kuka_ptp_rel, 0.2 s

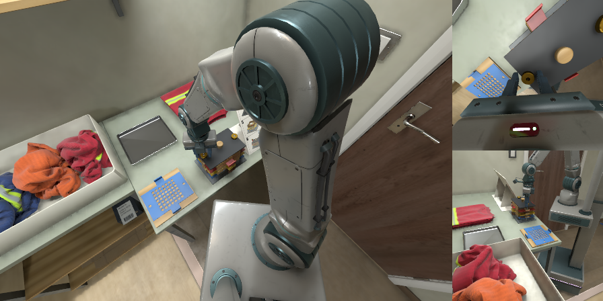R joints -54 15 -8 126 3 39 33, 326 279 140, 1 -1 -100, 19 -98 1, 38. Torso joints 505. Base. Head 6 57. Camera -7 157 703, 54 5 -84, 10 -100 0

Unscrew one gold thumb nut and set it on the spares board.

PTP_REL {A1 -3.66, A2 0.18, A3 -4.43, A4 0.04, A5 2.59, A6 -0.02, A7 18.95}
